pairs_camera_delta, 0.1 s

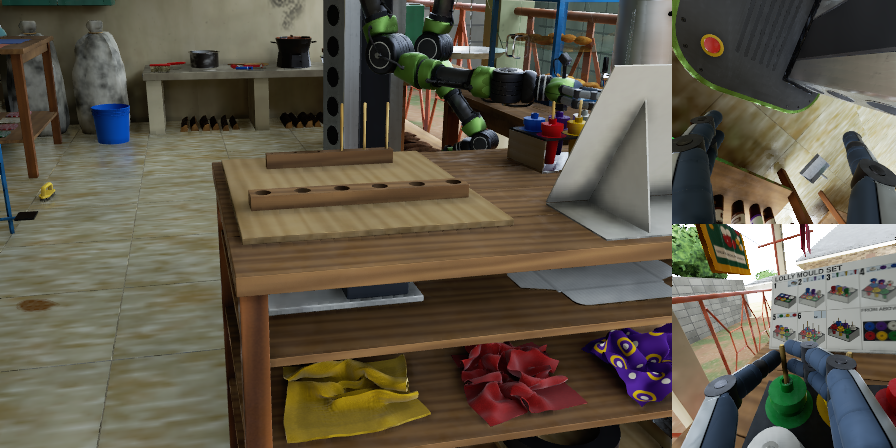R 582 -270 1489, 50 34 -79, -86 20 -46, 3, tips 0 -11 145, 12 9 147, -12 10 147. L 346 -126 2332, -34 78 52, -76 -56 34, 126, tips 0 75 145, 12 -74 147, -12 -74 146. Base. Camera 1179, 1 -94 -33

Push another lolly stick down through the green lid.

R: position x=+0 y=+9 z=+3 rotation rx=+0.0 ry=+0.0 rz=+0.1 grip=-3 thumb thumb_x=+0 thumb_y=+2 thumb_z=-1 index index_x=+0 index_y=-2 index_z=-1 middle middle_x=+0 middle_y=-1 middle_z=-1 | L: position x=+0 y=+0 z=+0 thumb thumb_x=+0 thumb_y=+0 thumb_z=+0 index index_x=+0 index_y=+0 index_z=+0 middle middle_x=+0 middle_y=+0 middle_z=+0 | base forward=+0 left=+0 turn_left=+0.0
